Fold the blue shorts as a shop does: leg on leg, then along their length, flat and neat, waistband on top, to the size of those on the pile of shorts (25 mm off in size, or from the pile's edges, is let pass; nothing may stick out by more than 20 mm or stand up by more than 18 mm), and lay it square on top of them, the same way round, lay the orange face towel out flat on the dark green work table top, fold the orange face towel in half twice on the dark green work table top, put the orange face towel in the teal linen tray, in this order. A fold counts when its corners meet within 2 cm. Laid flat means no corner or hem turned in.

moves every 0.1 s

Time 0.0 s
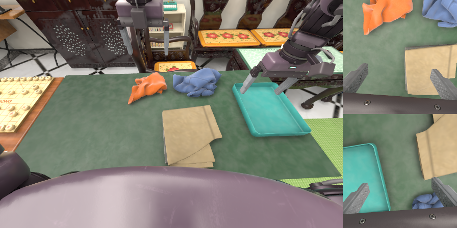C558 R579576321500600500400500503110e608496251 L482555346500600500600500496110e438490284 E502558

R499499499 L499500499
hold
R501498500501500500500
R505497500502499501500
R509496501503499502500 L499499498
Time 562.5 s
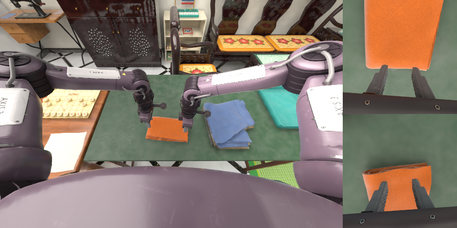C558 R521650322499600492490492401042e582542306 L470649329499600492490491401042e412547306 E502558

R500501519498501500506 L506502520498502500507
R500502519498502500500 L505503519498502500500
R500502518498502501503 L505503518498501501503
R500502515498501501500 L504502515498501501500
R500501510e488499503 L504500511
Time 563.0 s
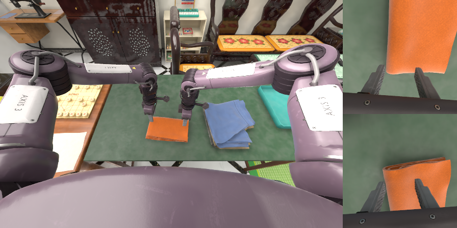C558 R521651333497599487487487402052e577544307 L473651340498599486487486402052e422549310 E502558

R500500505 L502500505
R500499501500500500500
R500500498
hold
hold
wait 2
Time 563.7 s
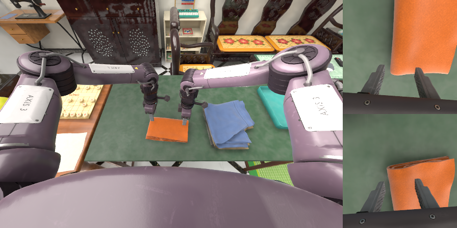C558 R521653335498599486487486402052e575544308 L474653342498599486487486402052e424549311 E502558

hold
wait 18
R500502499 L500502499
R501506499 L500505498
R501510499501500500500 L501509498
R502511499 L501511499501500500500
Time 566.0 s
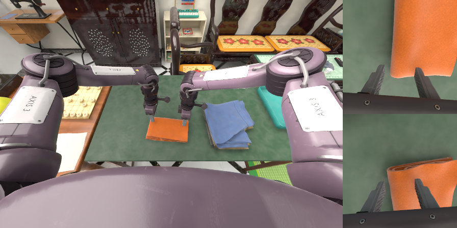C558 R521656335498599487487487402052e575546308 L474656342498599486487486402052e424551311 E502558

R502512500 L501512499
R500511500501500500500 L500512499501500500500
R499510499 L500510499
R500508499 L500508499
R501506499 L500506499
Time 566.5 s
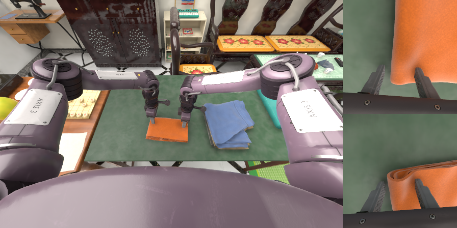C558 R521662335498599487487487402052e574550308 L474662342498599487487487402052e425554311 E502558

R501506499 L500506499
R500505499 L500505499
R501505499 L500504499
hold
hold
